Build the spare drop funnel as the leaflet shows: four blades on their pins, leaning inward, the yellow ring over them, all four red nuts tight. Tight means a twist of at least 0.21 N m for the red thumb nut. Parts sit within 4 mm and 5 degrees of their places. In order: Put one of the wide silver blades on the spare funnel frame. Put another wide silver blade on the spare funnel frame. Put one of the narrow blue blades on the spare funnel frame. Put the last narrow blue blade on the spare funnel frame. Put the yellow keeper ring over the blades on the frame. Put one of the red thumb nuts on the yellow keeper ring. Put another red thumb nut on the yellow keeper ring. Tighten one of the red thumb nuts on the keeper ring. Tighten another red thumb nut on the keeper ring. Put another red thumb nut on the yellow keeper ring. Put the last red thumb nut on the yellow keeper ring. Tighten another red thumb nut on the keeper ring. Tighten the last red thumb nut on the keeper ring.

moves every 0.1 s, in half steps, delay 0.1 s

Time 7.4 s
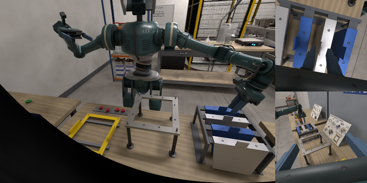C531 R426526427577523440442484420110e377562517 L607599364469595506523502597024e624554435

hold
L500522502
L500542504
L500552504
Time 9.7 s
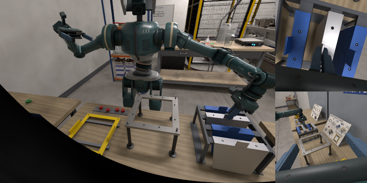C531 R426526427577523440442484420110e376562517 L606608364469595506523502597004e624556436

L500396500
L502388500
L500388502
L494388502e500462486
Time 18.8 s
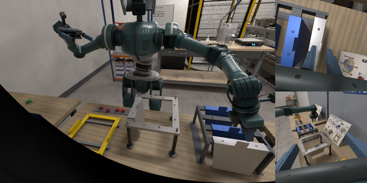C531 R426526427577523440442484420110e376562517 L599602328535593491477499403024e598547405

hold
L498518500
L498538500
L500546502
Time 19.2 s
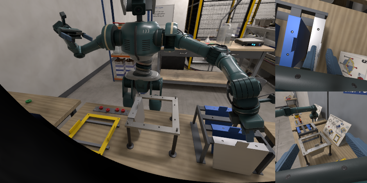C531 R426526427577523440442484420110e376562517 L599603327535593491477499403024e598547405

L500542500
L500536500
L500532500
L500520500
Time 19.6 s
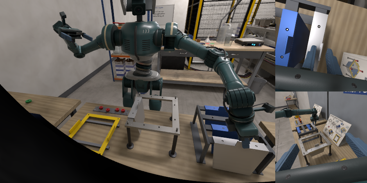C531 R426526427577523440442484420110e376562517 L599612327535593491477499403024e596551405

hold
hold
L500500502500500500476
hold
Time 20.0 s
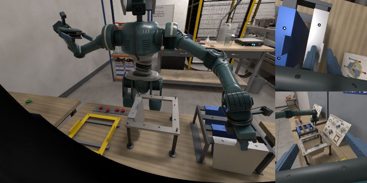C531 R426526427577523440442484420110e376562517 L599614327535593491477499403024e595552405

hold
hold
hold
hold
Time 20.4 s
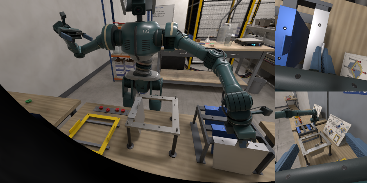C531 R426526427577523440442484420110e376562517 L599615328535593491477499403004e596552405

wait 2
L500490498
L500478498
L500456500
L500436500498500500500
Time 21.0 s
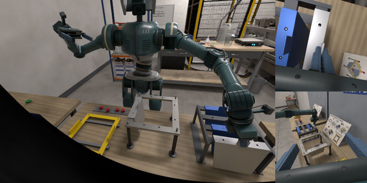C531 R426526427577523440442485420110e376562517 L599610328535593491477499403004e596550405

L500412500
L500396500
L498388500
L498388502
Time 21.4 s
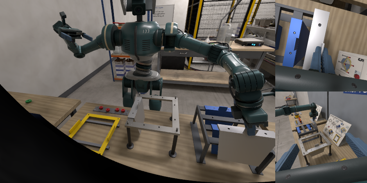C531 R426526427577523440442484420110e376562517 L599593328534593490477498403004e599545406

L498390504
L492394506
L476414516500506500500
L464438526500516500500
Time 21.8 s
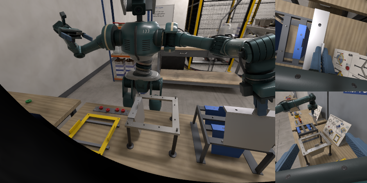C531 R426526427577523440442484420110e376562517 L598571329534593490476498403004e599536405

L462466530500526500500
L460484530500534500500
L454496533502538500500e530500520
L444498539502538500500e528500520
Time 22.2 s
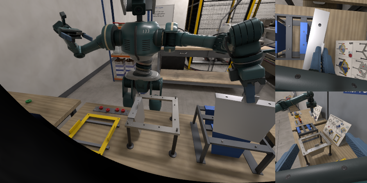C531 R426526427577523440442484420110e376562517 L589564335532593483457498410004e604534408

L440498543500538500500e524500520
L439500545500538500500
L440500543500540500500
L438500543502540500500
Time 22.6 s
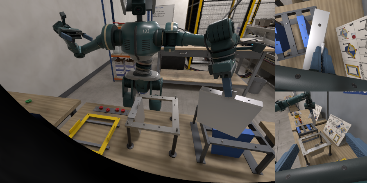C531 R426526427577523440442485420110e376562517 L577564344526593474434498425004e609534413

L438498543502538500500
L437498545500538500500
L437500545500538500500
L437500545500538500500
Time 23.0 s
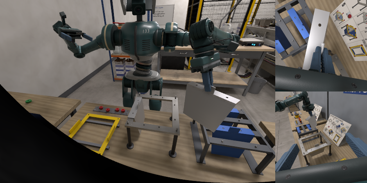C531 R426526427577523440442484420110e376562517 L564564354519593468415498447004e611535415

L438498543500538500500
L437498545500538500500
L437498545500538502500
L437498545502540500500
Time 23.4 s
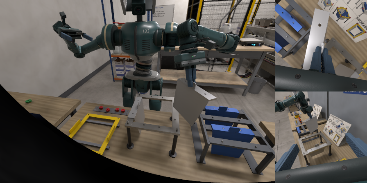C531 R426526427577523440442484420110e376562517 L552564363509593463404499472004e611536414

L439498547502540500500
L439500545500538500500e490494490
L446504541500538500500
L452508535500538500500
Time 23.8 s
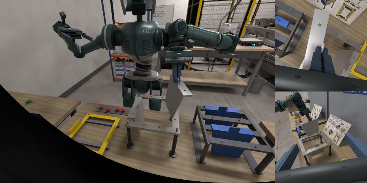C531 R426526427577523440442484420110e376562517 L538565374498593462400499504004e609535412

L456518534500534500500
L460534532500526500500
L468562524500514500500
L478590516
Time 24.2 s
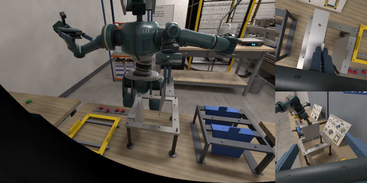C531 R426526427577523440442484420110e376562517 L530570380491593463403499522004e607537411

L490604510
L498604504
L502588502
L502566502
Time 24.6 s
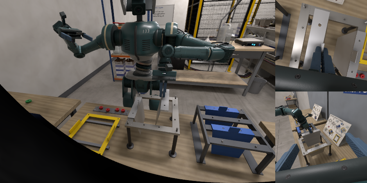C531 R426526427577523440442484420110e376562517 L528592381491593463403499523004e607546412

L502536500
hold
L500498500
hold
hold
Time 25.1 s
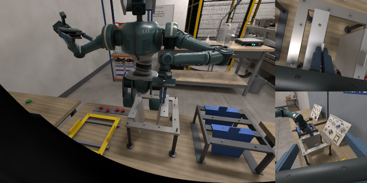C531 R426526427577523440442484420110e376562517 L528598381491593463403499522004e607550413

hold
L522504496
L544510490500502500500
L558514489e544482540
L554512489
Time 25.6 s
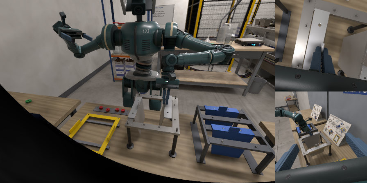C531 R426526427577523440442484420110e376562517 L535600379490593464403499523004e613548418

L540512490
L524512494
L512514498
L504516500
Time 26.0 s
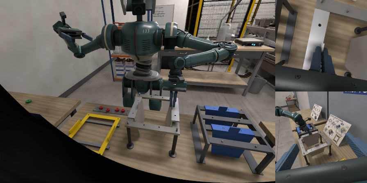C531 R426526427577523440442484420110e377562517 L541603378490593463403499523004e617547423

L502516502
L500514500
L500514500
L498512500
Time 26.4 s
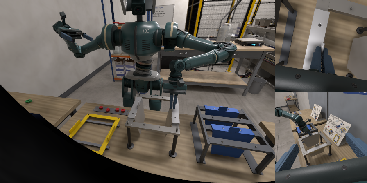C531 R426526427577523440442484420110e377562517 L542606378490593463403499523004e617548423

L500508500
L500502500
hold
hold
L500500500500500502520
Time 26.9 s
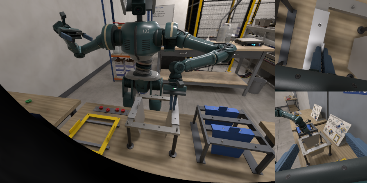C531 R426526427577523440442484420110e377562517 L542608378491593463403499523004e617548423

hold
hold
hold
hold
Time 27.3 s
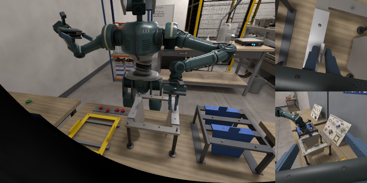C531 R426526427577523440442484420110e377562517 L542608378490592463403498523024e617548423

hold
hold
hold
L500474500500498500500
L502448498500494500500
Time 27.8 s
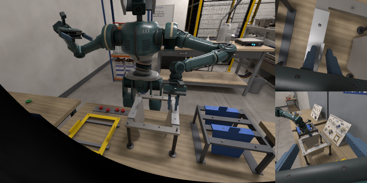C531 R426526427577523440442484420110e377562517 L542608378490593463403498523024e617548423

L510434494500482500500
L522440488500472498500
L532460484502466500500
L538482480502464500500
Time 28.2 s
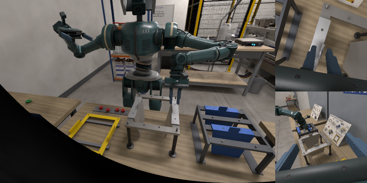C531 R426526427577523440442484420110e377562517 L544596377494592462401499512024e618545423

L546494477500462500500
L554498471500462500500
L560500469500462500500
L564500467500462498500
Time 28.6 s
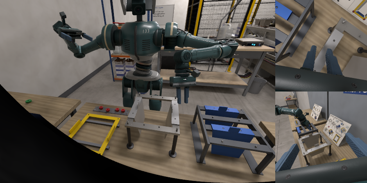C531 R426526427577523440442484420110e377562517 L555594371505593463402498481024e620544425

L564500467500462498500e506488506
L564502467500464500500
L564500469498464500500
L564500469500462500500
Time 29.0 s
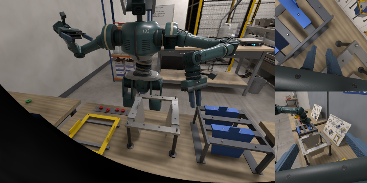C531 R426526427577523440442484420110e377562517 L566594364514593466409498459024e621542426

L562500469500462500500
L562502469500462500500
L562502469500462498500
L562500469500464498500
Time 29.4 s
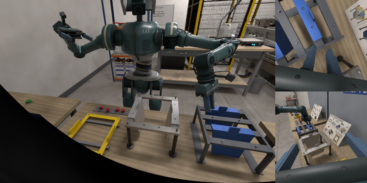C531 R426526427577523440442484420110e376562517 L580594358522593471424498435024e621542426

L558500471498464500500
L554500473498462500500
L544502478500462500500
L536506482500464500500
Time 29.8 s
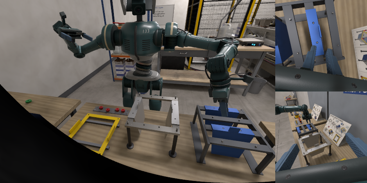C531 R426526427577523440442484420110e376562517 L592594351529593478444498417024e620542425

L542514480500464498500
L548524479500468498500
L536532482500472500500
L518534492500478500500
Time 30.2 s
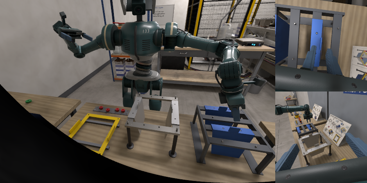C531 R426526427577523440442484420110e376562517 L601597347534593487467499406024e617544421

L506522498
L502508500498496500500
hold
hold
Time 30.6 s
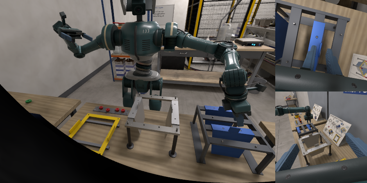C531 R426526427577523440442484420110e376562517 L603602346534593490477498403024e615546420

L500518500
L500536500
L500546500
L500542498
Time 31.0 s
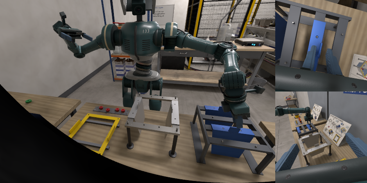C531 R426526427577523440442484420110e376562517 L603607346534593490477498403024e614548420

L500538500
L500532500
L500520500
hold
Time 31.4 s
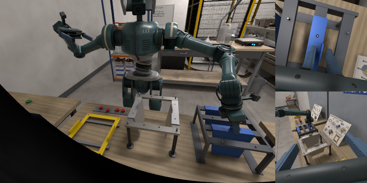C531 R426526427577523440442484420110e376562517 L603613346534593490477498403024e614550419

hold
L500498500502500500476
hold
L500500500500500500500
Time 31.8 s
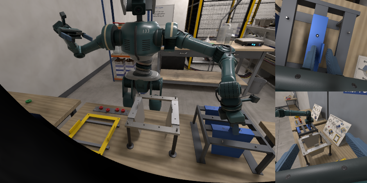C531 R426526427577523440442484420110e376562517 L603614346534593491477499403018e613550419

hold
hold
L500500500
hold
